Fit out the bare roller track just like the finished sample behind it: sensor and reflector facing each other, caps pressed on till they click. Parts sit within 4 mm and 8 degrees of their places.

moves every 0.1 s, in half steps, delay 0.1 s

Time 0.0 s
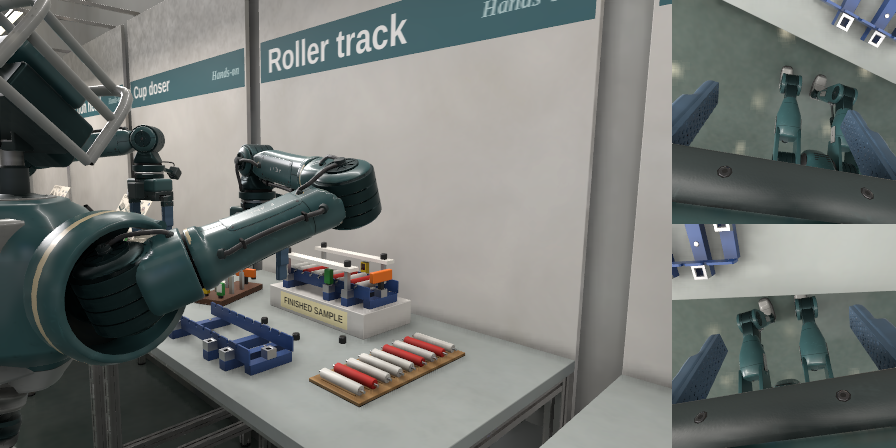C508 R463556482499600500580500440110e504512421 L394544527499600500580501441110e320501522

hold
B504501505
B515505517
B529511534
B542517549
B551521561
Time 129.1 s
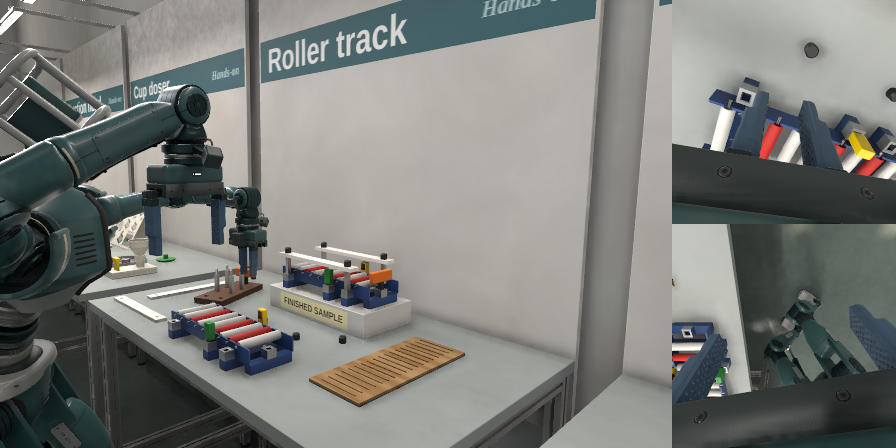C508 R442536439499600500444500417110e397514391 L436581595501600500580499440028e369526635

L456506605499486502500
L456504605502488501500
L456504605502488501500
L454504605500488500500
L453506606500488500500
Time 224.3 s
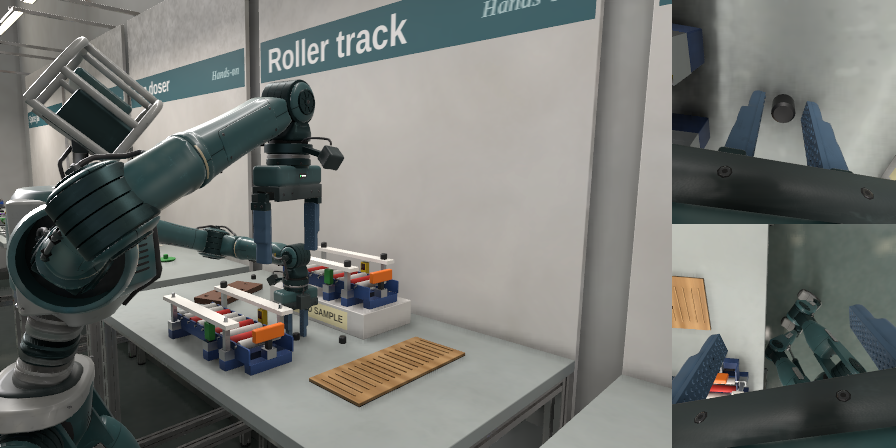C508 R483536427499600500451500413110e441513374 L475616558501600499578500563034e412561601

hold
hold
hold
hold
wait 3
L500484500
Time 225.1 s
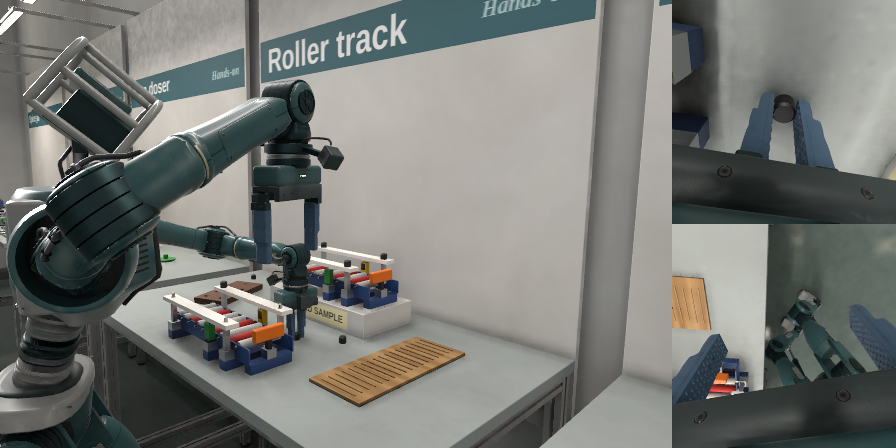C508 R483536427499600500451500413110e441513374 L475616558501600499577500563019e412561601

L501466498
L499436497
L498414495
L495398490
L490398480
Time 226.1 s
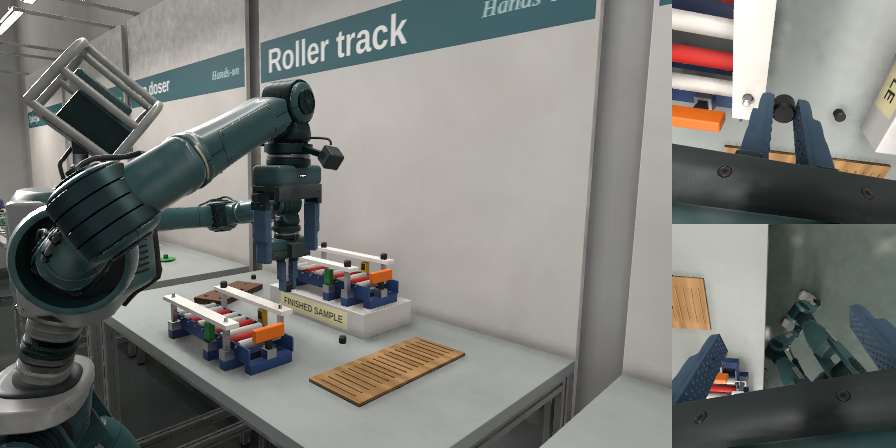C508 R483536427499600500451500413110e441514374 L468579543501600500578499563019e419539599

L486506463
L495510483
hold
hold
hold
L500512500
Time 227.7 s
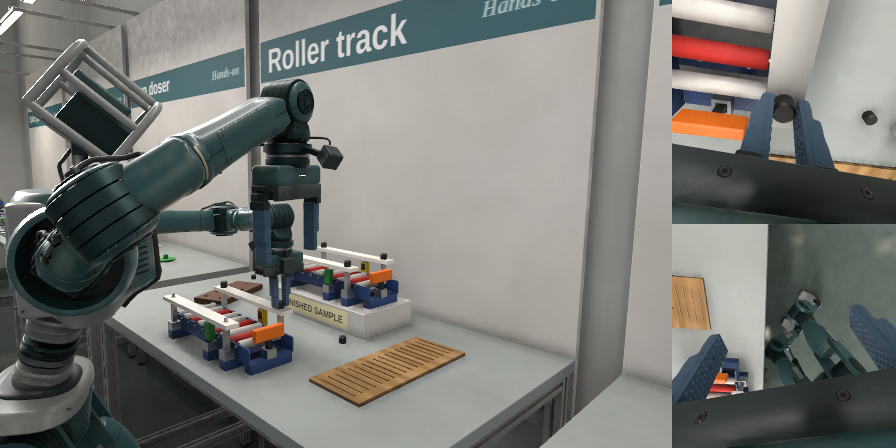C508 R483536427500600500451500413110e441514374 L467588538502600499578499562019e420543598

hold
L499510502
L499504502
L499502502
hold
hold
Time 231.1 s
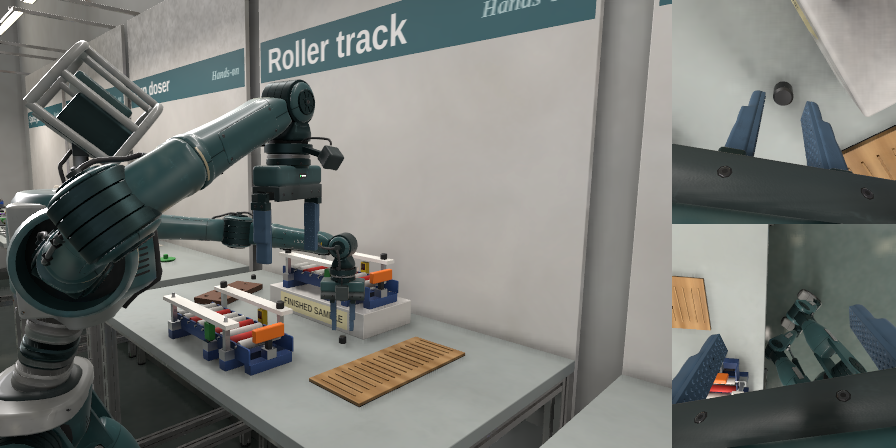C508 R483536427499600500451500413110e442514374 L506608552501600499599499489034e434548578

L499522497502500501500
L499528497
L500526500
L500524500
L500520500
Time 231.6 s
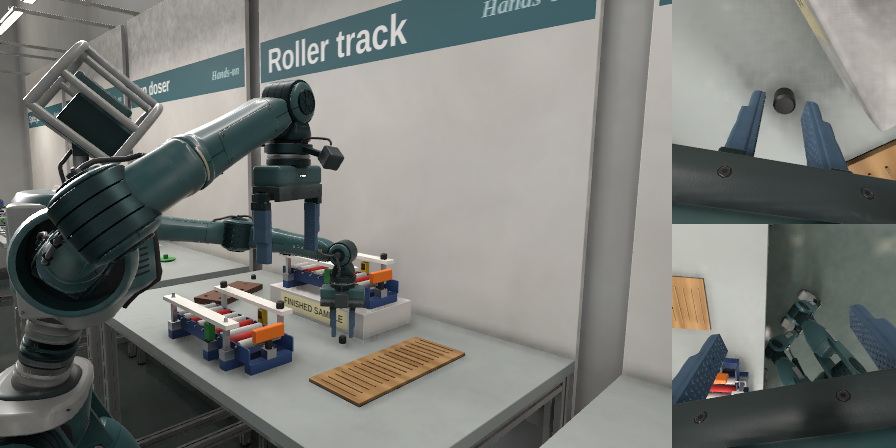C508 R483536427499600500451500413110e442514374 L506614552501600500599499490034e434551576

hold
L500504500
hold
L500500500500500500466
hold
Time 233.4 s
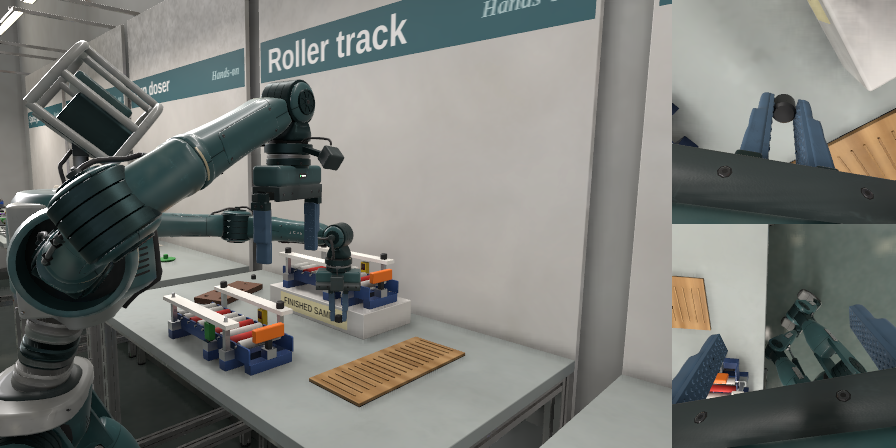C508 R483536427499600500451500413110e442514374 L502599550501600500599499489019e432544581

L427434455
L416450449
L411462447
L407476445
L406482441
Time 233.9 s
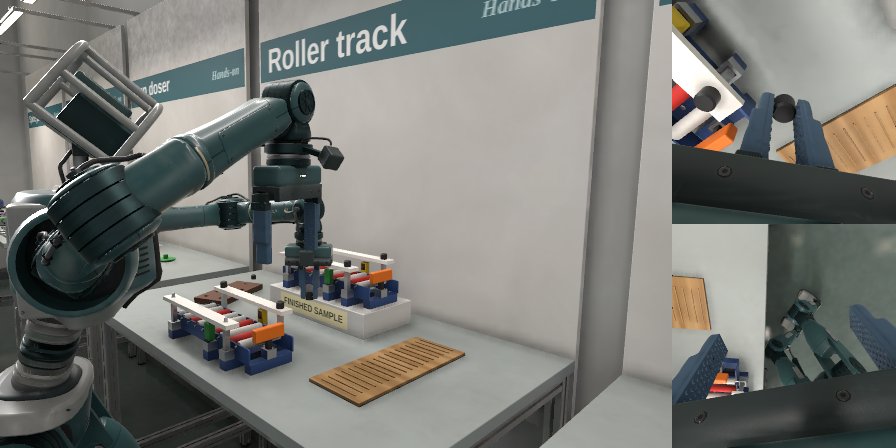C508 R483536427499600500451500413110e442514374 L482583539501600500599499489019e427537590

L405486440
L405488440
L406490441
L407490439
L409494440
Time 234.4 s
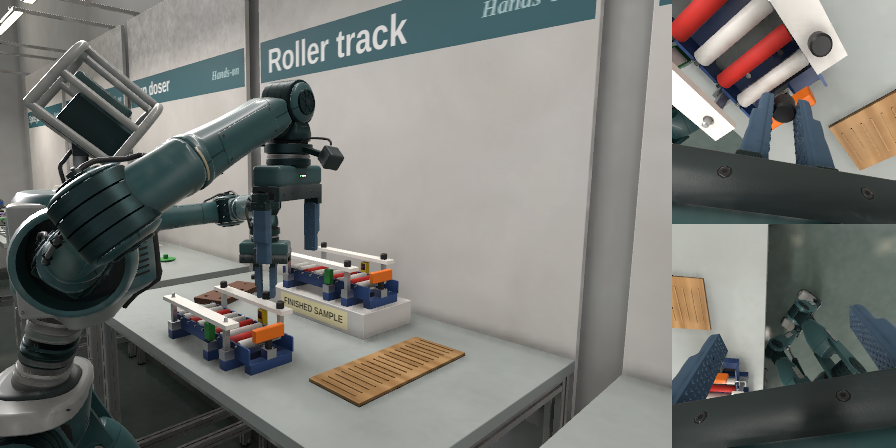C508 R483536427499600500451500413110e442514374 L457579524501600500599499489019e425535592

L414498444
L438508459
L464516476
L486516491497500501500
hold
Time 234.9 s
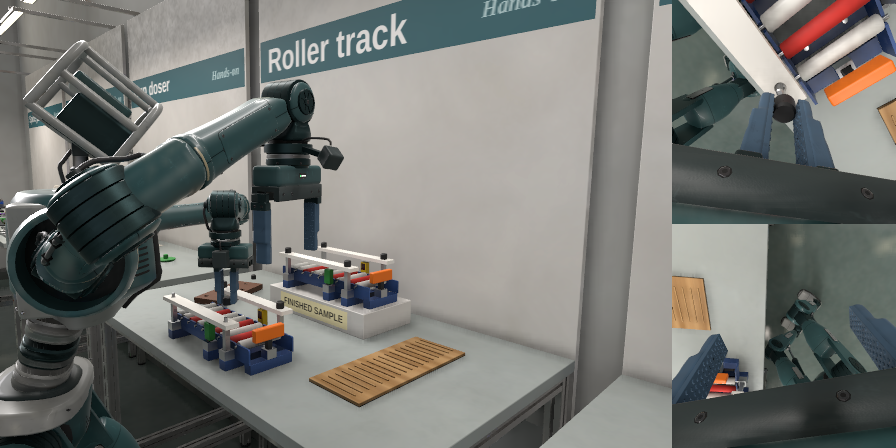C508 R483536427499600500451500413110e442514374 L439580513501600500599499489019e429535587

hold
hold
L500512500500502500500
L500526500
L500528500
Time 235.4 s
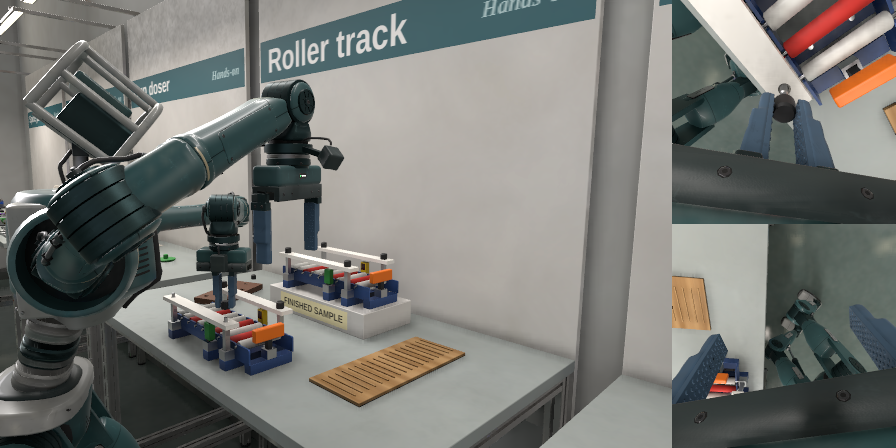C508 R483536427499600500451500413110e442514374 L438583513500600500599500489019e429537587

L500522500
L500520500
L500518500
L500516500
L500514500
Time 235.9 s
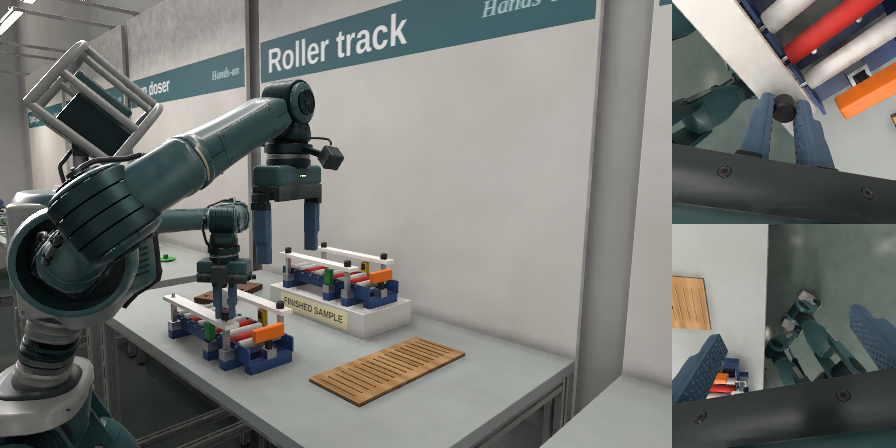C508 R483536427499600500451500413110e442514374 L439588513500600499599500489019e429540588

L500514500
L500518500
L500518500502500501500
hold
L499508502
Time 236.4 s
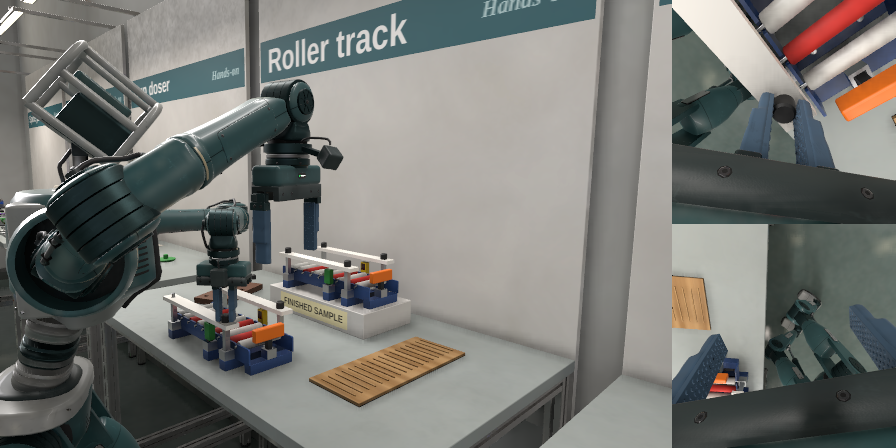C508 R483536427499600500451500413110e442514374 L439589512501600500599499488019e429540587

L499500502
hold
hold
hold
hold
L500500500500500500510
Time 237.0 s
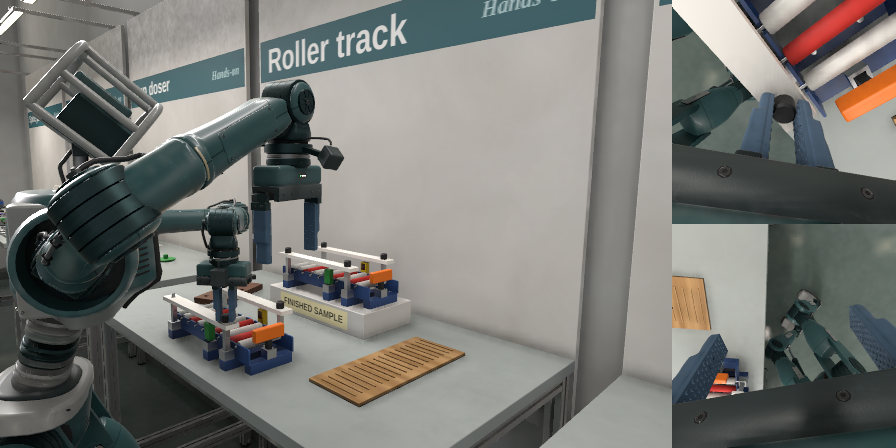C508 R483536427499600500451500413110e442514374 L439589512501600500599499489019e429540587

L500500500500500500509
hold
hold
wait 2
L500488500
L500474500
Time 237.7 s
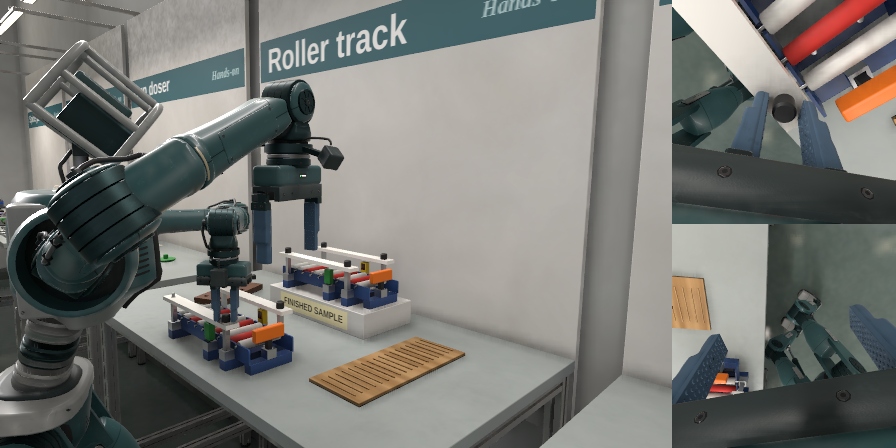C508 R483536427499600500451500413110e442514374 L439589512501600500599499489028e429540587

L500456500
L500444500
L500450500
L500466500e500476500
L500484500e499486502
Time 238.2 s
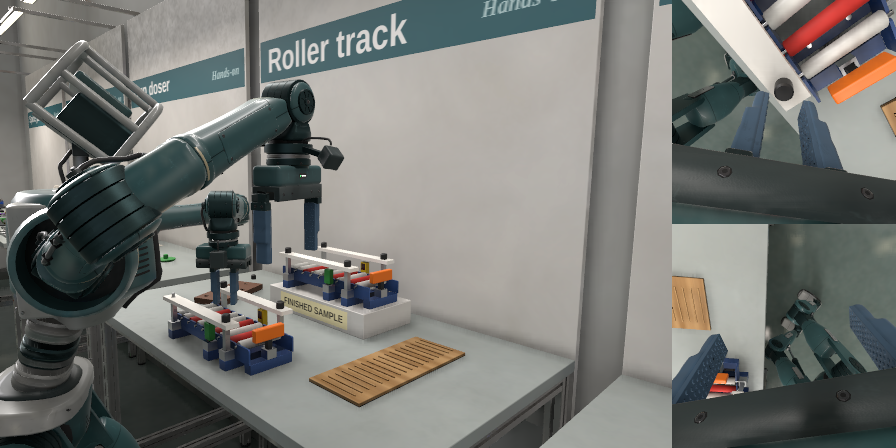C508 R483536427499600500451500413110e442514374 L439578513501600500599499489028e429535587

Le499494502
hold
L500500500
hold
B498502498
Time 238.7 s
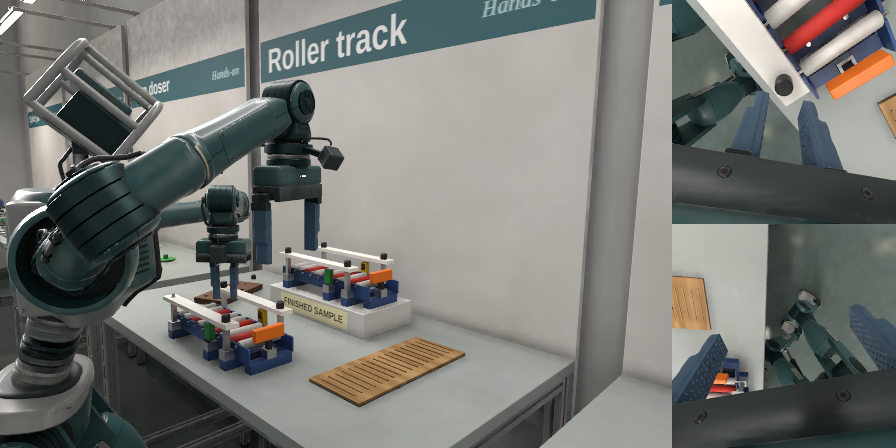C508 R483536427499600500451500413110e441514374 L438576513501600500599499489028e429533587

B496506494
B493512489
B489517484
B486521480
B484525477
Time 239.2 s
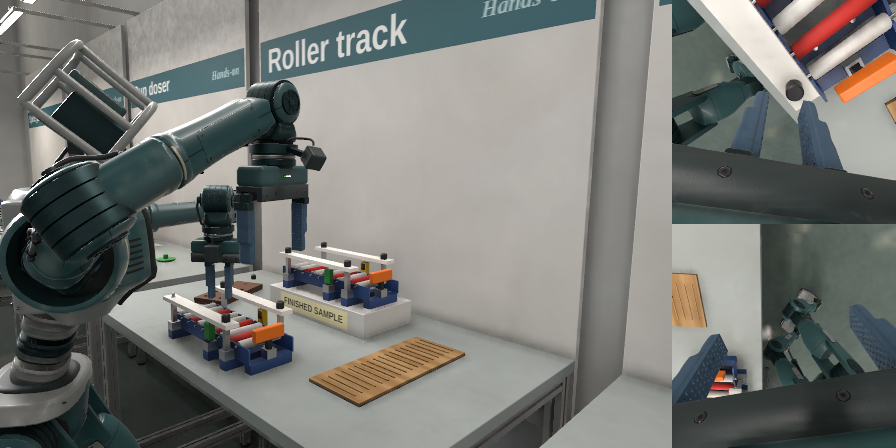C508 R474536427499600500447500415110e430514376 L434576514501600500599499484028e427533589

B482529473
B480532470
B478534468
B477536466
B476539463
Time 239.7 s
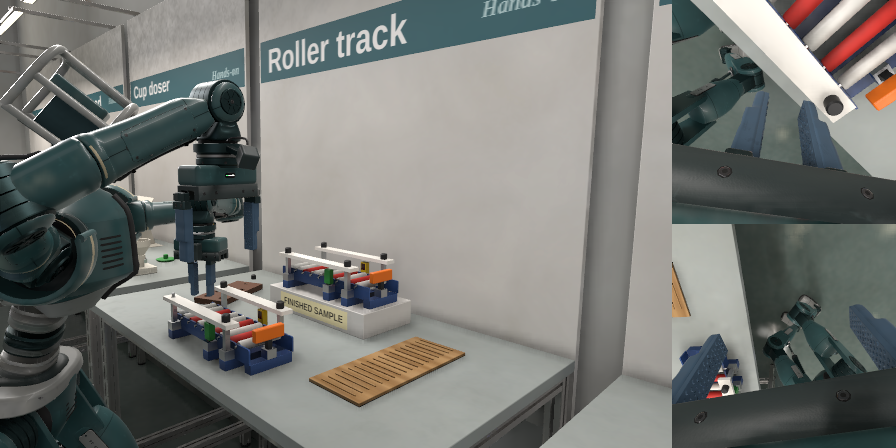C508 R452536429499600500438500421110e403514383 L421576520501600500596499474028e423533595

B475540462
B475540462
B475540463
B476539464
B477537465
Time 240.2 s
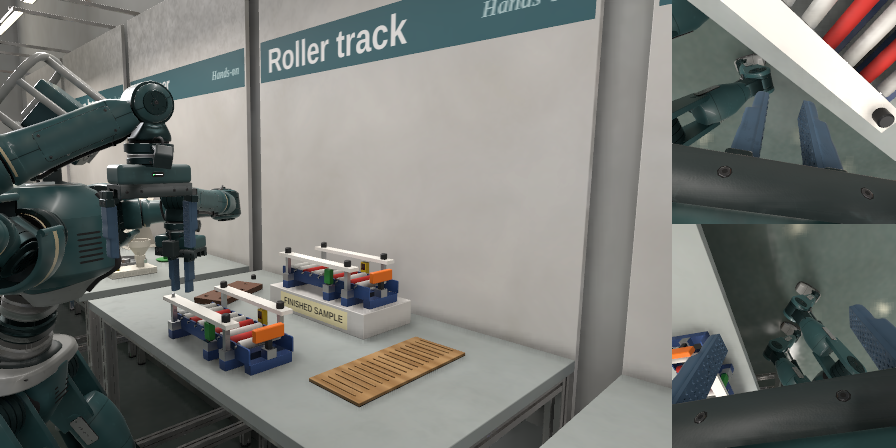C508 R426536435500600500428500430110e371514396 L408576530501600500592499461028e420533604

B478535467
B479533469
B481530472
B484526475
B486522479
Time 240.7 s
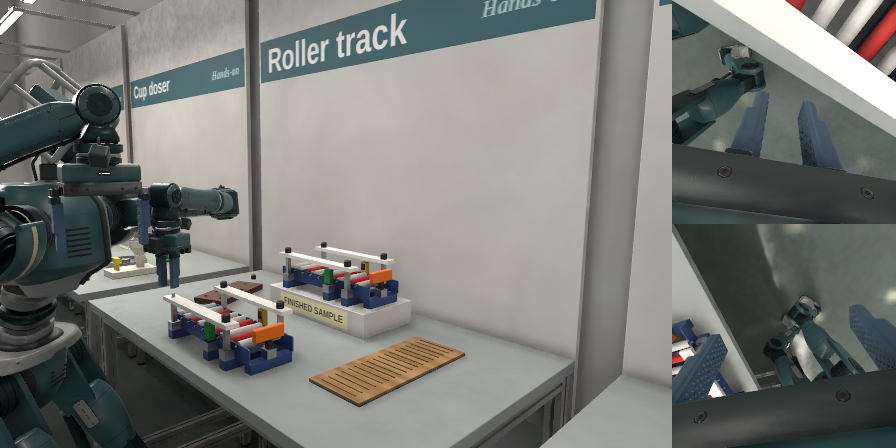C508 R405536442500600500421500438110e347514410 L397576538501600500587499451028e417533611

B489517484
B491513488
B495508492
hold
hold
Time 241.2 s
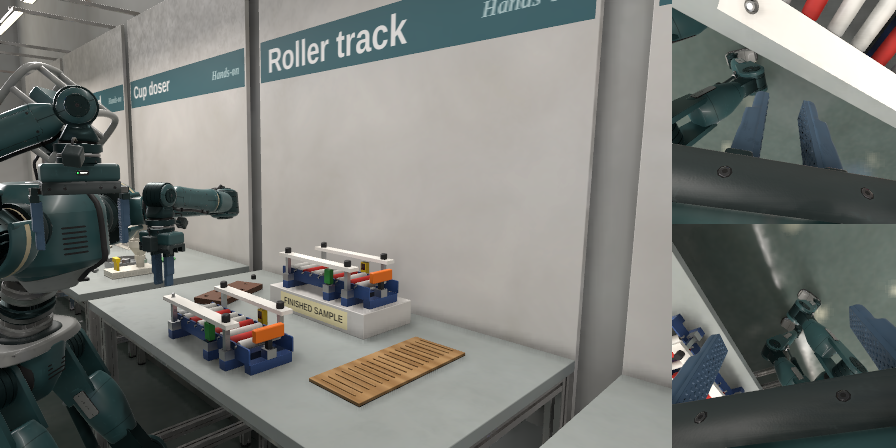C508 R398536445500600500419500442110e338514415 L394576542501600500585499447028e417533613

hold
hold
hold
hold
hold
L502490511500498500500
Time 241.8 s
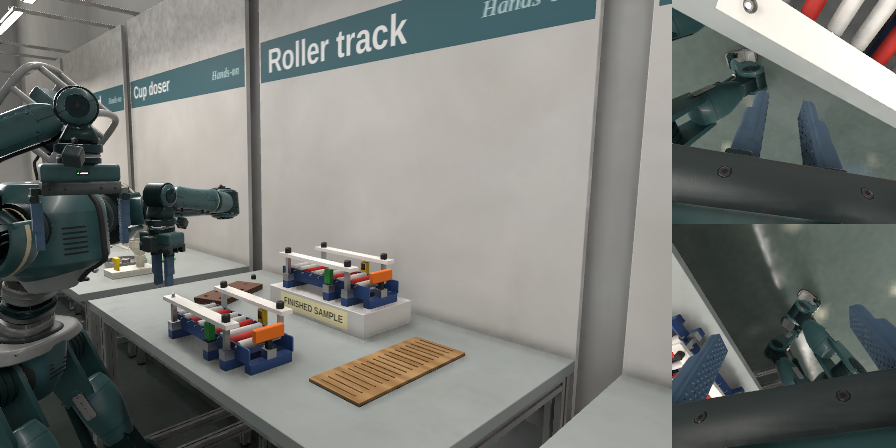C508 R398536445499600500419500442110e338514415 L394576542501600500585499448028e417533613

L503484529500496500500
L507490562500490500500
L512504591500486500500
L516514610500484500500
L516518614500484500506
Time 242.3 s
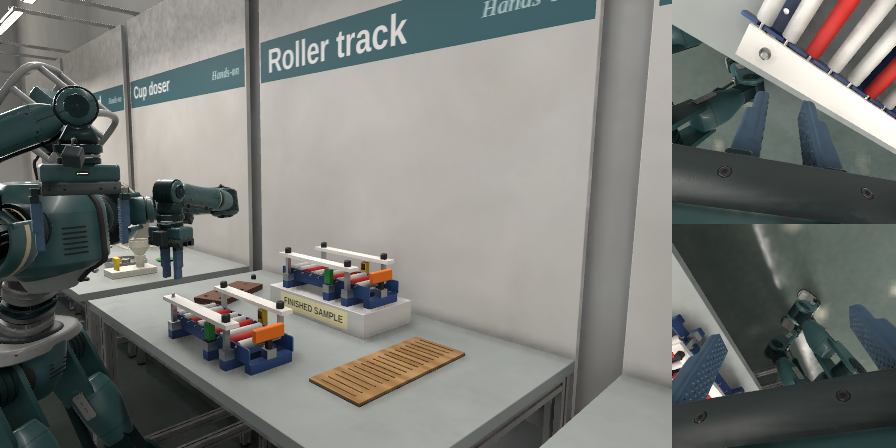C508 R398536445499600500419500442110e338514415 L397576559501600499590499455028e411534632

L514520614502482501500
L514520614502482501500
L516520614502482501500
L516520614502482501500
L514520614502484501500
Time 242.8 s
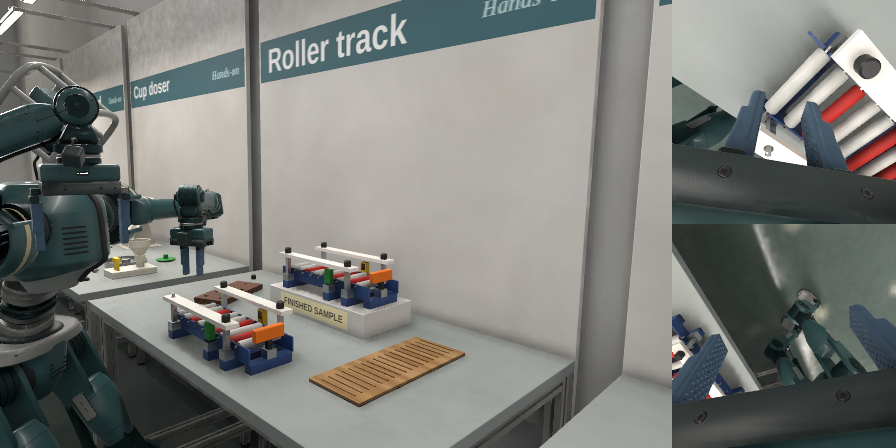C508 R398536445499600500419500442110e338514415 L401580586501600499595499469034e394538657

L516520614500484500500
L516520614501482498500
L516520616503482499500
L514518614502482501500
L514518614500482500500
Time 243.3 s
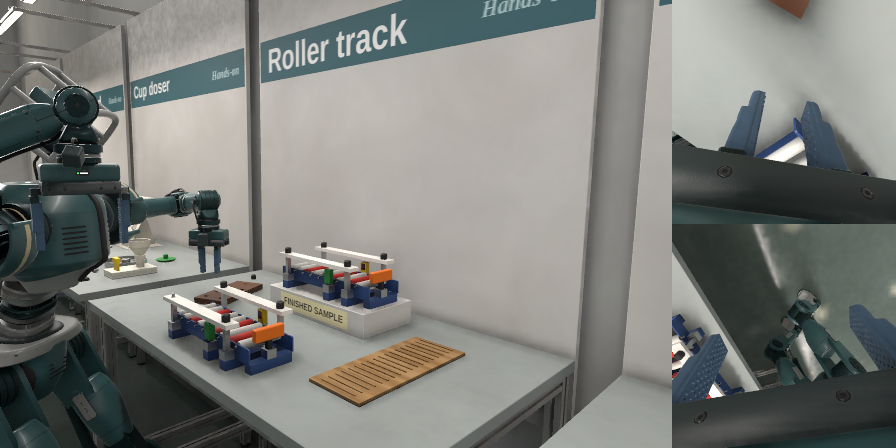C508 R398536445499600500419500442110e338514415 L405585615501600500599499484034e364539675

L514520614500482500500
L514520614502482501500
L516520614503484499500e445496506
L516520614503484499500e457500502
L515518612500482500500
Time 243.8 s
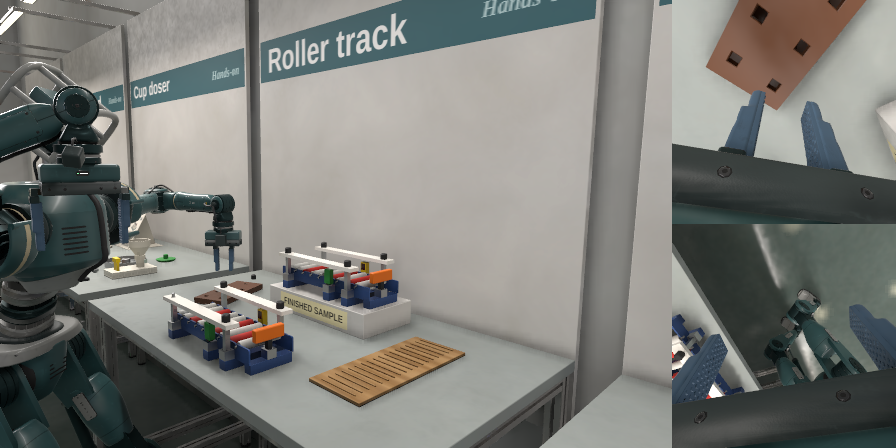C508 R398536445499600500419500442110e338514415 L410591648501600500600499501034e341536679

L514518614500482500500
L514520614501482498500
L513520613503482499500
L515520612502482501500
L515520612502484501500
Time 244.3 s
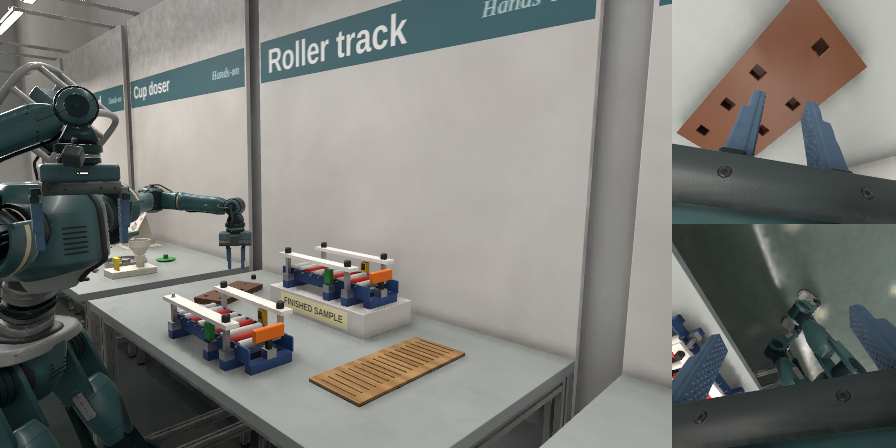C508 R398536445500600500419500442110e338514415 L414596674501600500599499516034e338535679

L516520610500484500500
L513518611500482500500
L515520612501482498500
L516520610503484499500
L516522603502484501500
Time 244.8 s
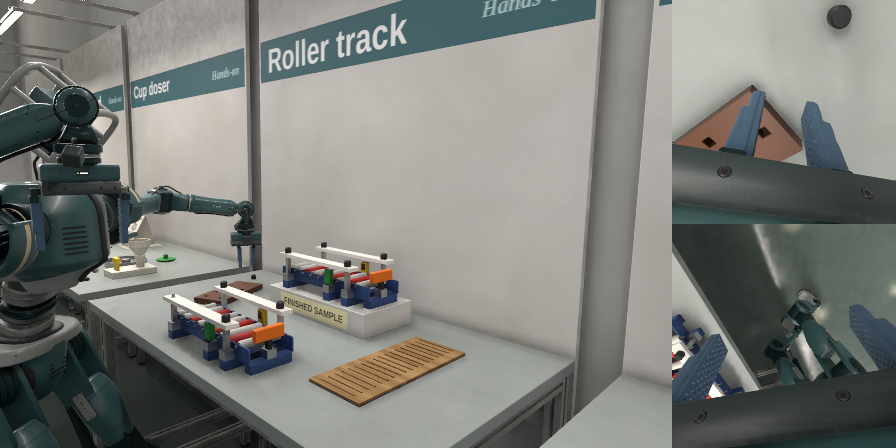C508 R398536445500600500419500442110e338514415 L418601704501600499595499531034e346536679

L516524597502484501500
L511528570503488499500
L507528539
L505518515
L505508504500500500500
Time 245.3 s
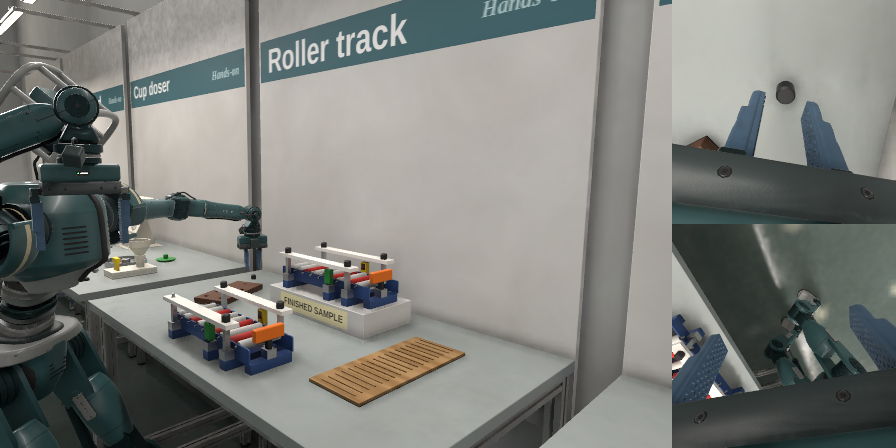C508 R398536445500600500419500442110e338514415 L421608722501600500592499540034e362542676

hold
hold
hold
hold
L501512498500498500500
L502524494
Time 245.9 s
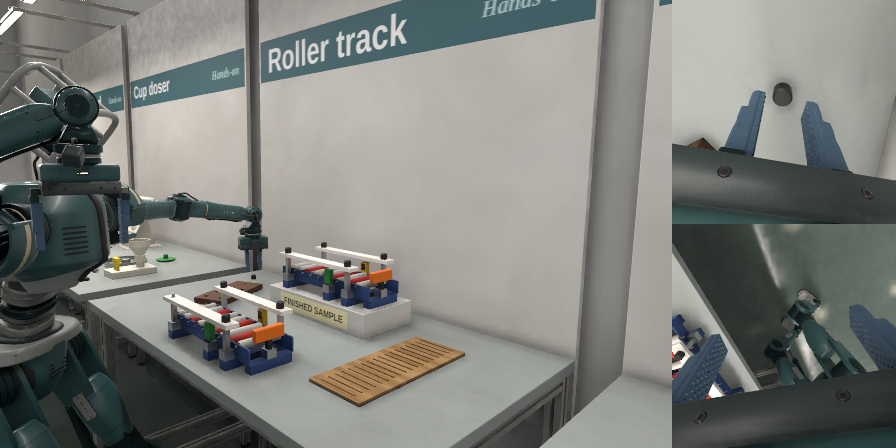C508 R398536445499600500419500442110e338514415 L421608722501600500592499540034e362542676

L502530494
L501526498
L500524500
L500520500
L500512500
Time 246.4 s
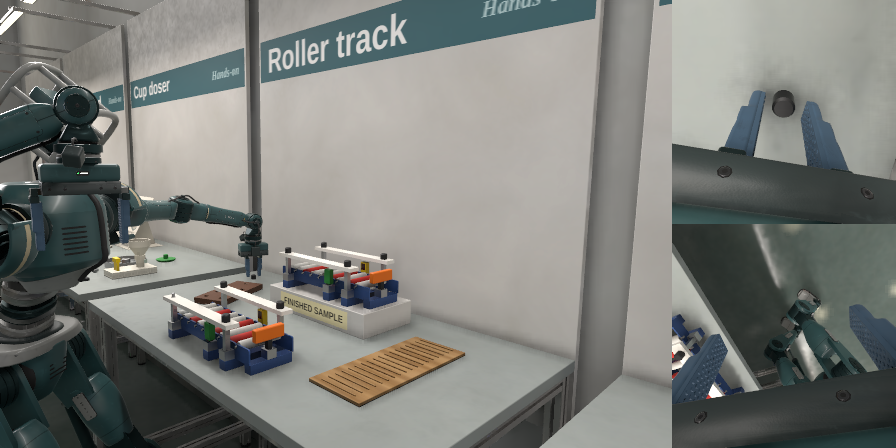C508 R398536445499600500419500442110e338514415 L421616722501600500591500541034e364544675

hold
hold
L500500500500500500466
hold
hold
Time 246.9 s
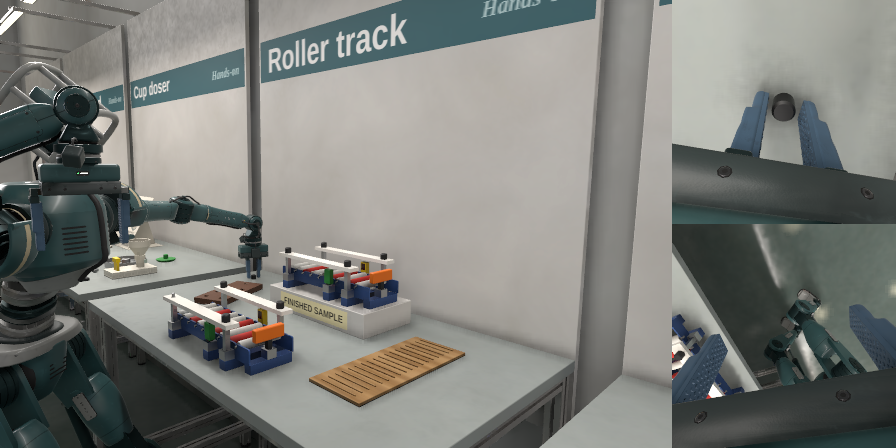C508 R398536445499600500419500442110e338514415 L421616722501600500591499541020e364544675

hold
hold
hold
L500488494
L498474482
L493468453
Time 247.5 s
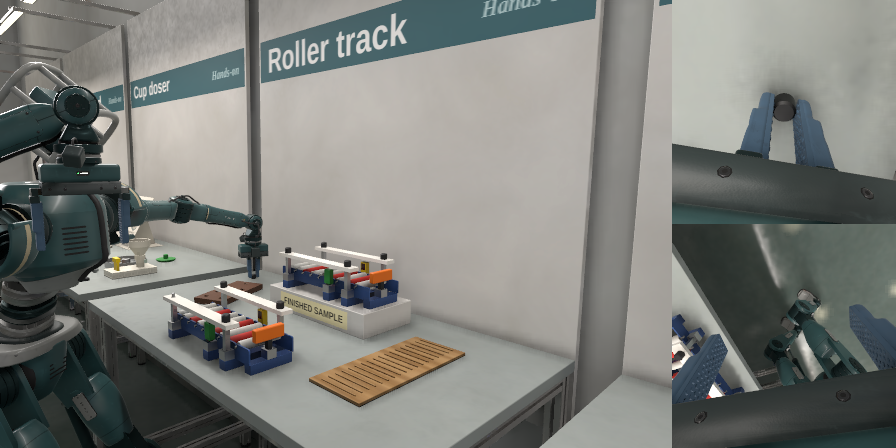C508 R398536445499600500419500442110e338514415 L421614720501600500591499541019e362543676

L487470423
L484474403
L483476394
L482478391
L482476390
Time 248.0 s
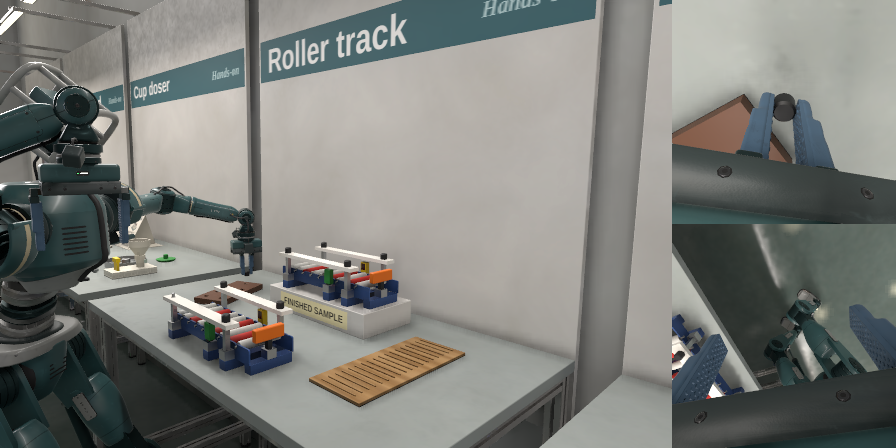C508 R398536445499600500419500442110e338514415 L417607696501600501591499541019e344535679

L482476390
L484476390e470494500
L482478390
L484478392
L482478391
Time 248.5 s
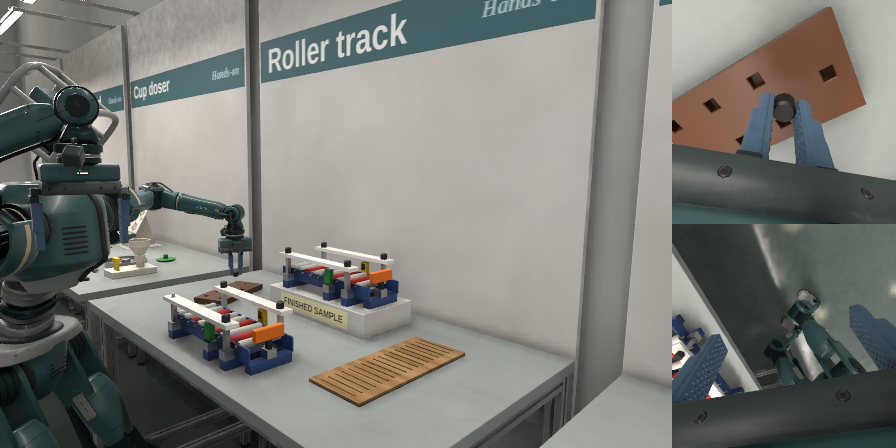C508 R398536445499600500419500442110e338514415 L412601670501600500591499541019e338533679

L484476390
L484476390
L484476390
L482478390
L482478390
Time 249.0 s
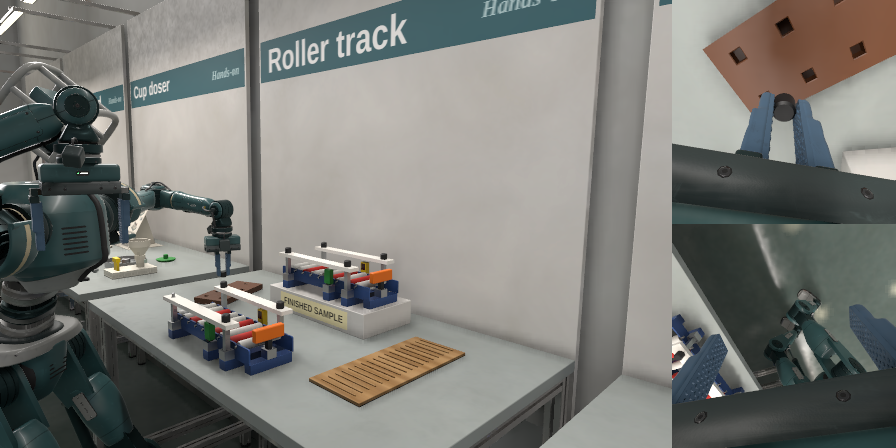C508 R398536445499600500419500442110e338514415 L407594639501600500591499541019e342533679

L482476390
L484476390
L484476390
L484476390
L484476390e615522465
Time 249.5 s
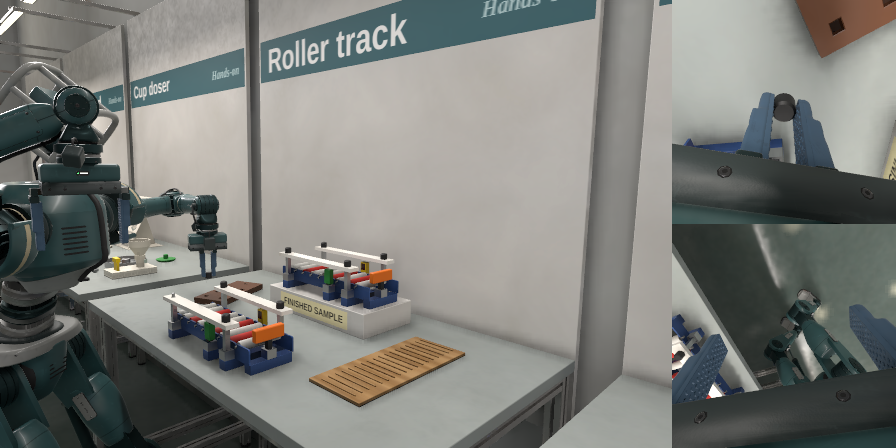C508 R398536445499600500419500442110e338514415 L402587611501600500591499540019e363540675

L484478390
L484476392
L484476390
L484476390
L484478390497502501500e603486397
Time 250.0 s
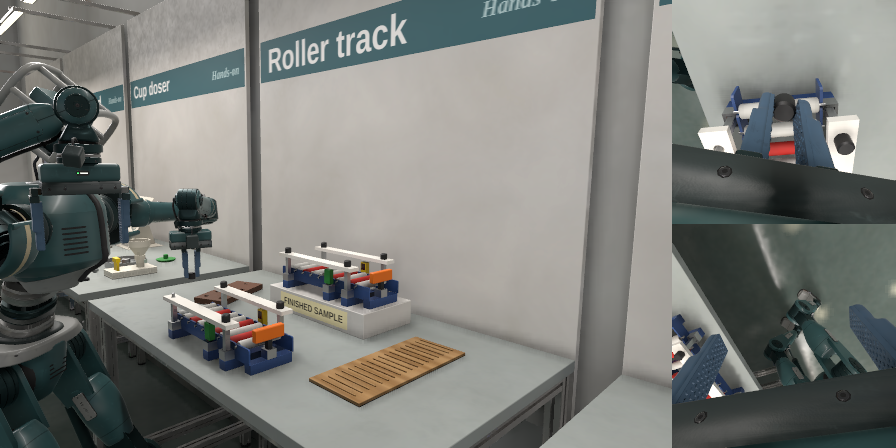C508 R398536445499600500419500442110e338514415 L397581583500600501591500540019e395543656

L484480392e587466393
L485484399498500499500e572466394
L490498426
L493514459
L497516486
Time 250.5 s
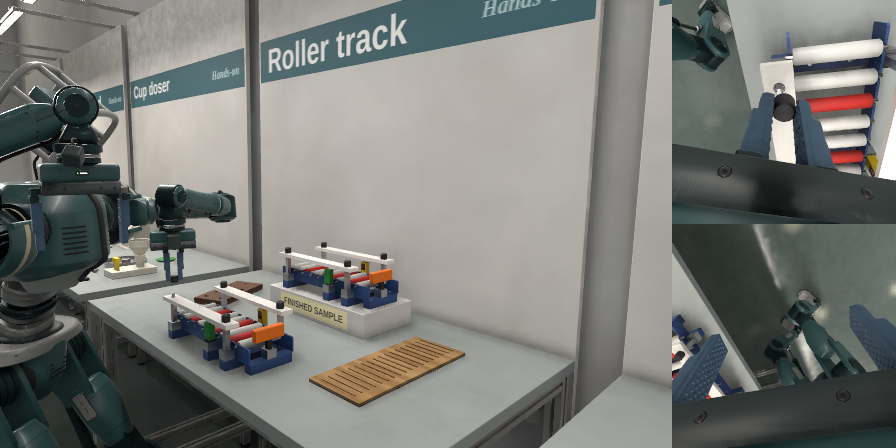C508 R398536445499600500419500442110e338514415 L394579562500600500592500540019e410538635

hold
hold
hold
L501512503
L501524504
L499528504
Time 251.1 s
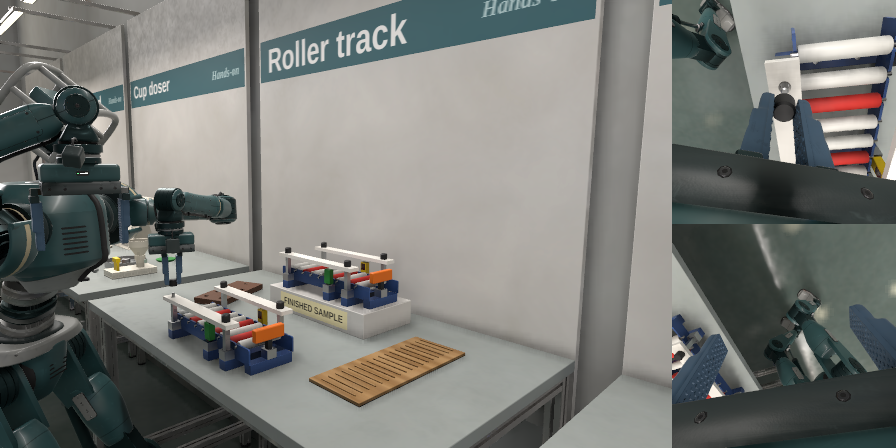C508 R398536445499600500419500442110e338514415 L393582561500600500592500540019e411541634

L499524502
L500520500
L500516500
L500516500
L500516500
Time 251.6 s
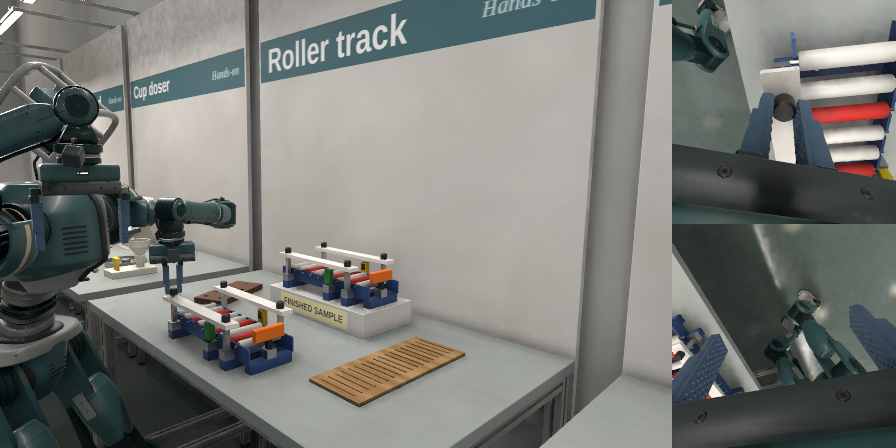C508 R398536445499600500419500442110e338514415 L393587562500600500592500540019e410544635

L500516500
L500520500
hold
hold
L499508502
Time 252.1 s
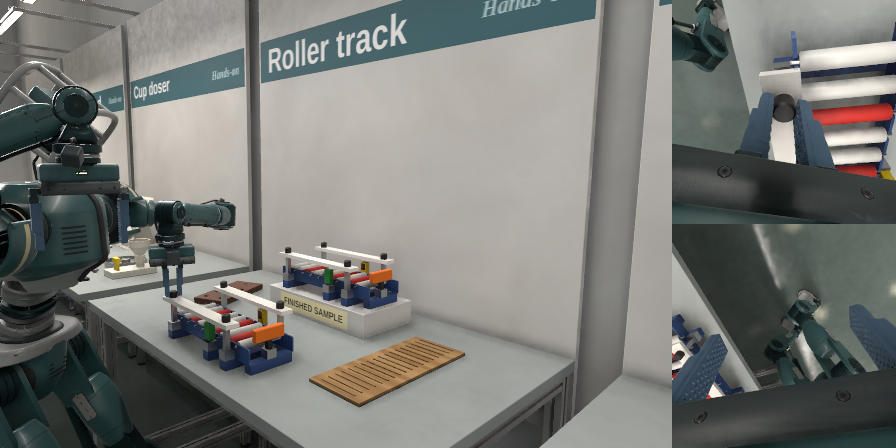C508 R398536445500600500419500442110e338514415 L393589561501600499592500540019e410544635

L499502502
L499500502
hold
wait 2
L500500500502500501510
hold
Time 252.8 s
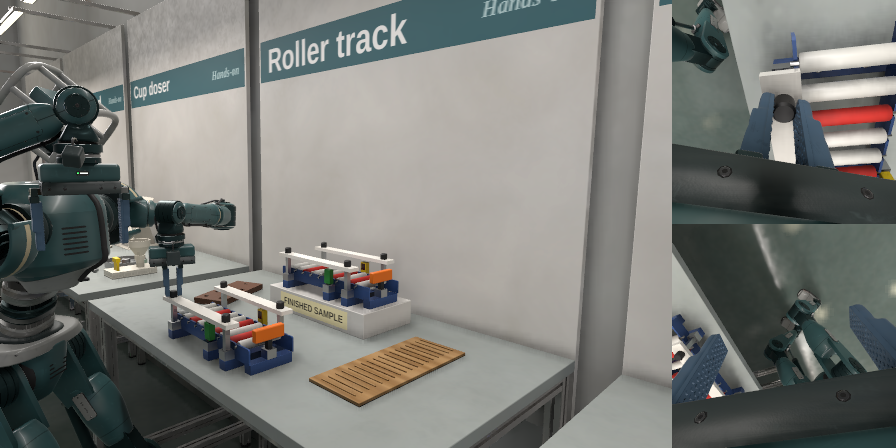C508 R398536445499600500419500442110e338514415 L393588562500600499592500540019e410544635

hold
hold
hold
hold
L500486500
L500466500500500500540
